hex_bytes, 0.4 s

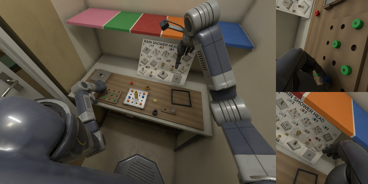R 202 317 445, 0 100 0, 39 0 92, 96, tips 15 -12 123, 21 106 124, 4 106 125, -13 107 122, -28 104 102. L -281 648 502, -27 91 32, -76 0 -65, 3, tips 15 -34 124, 16 -61 126, 7 -44 63, -10 -42 57, -21 -41 52. Camera 689, 0 80 61, 100 0 0

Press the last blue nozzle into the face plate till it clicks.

8008008008008008000008008008008008008008008008008008008008008008007C67F1714800800800FFF8008008008008008008008008007F47EA7FB800800800
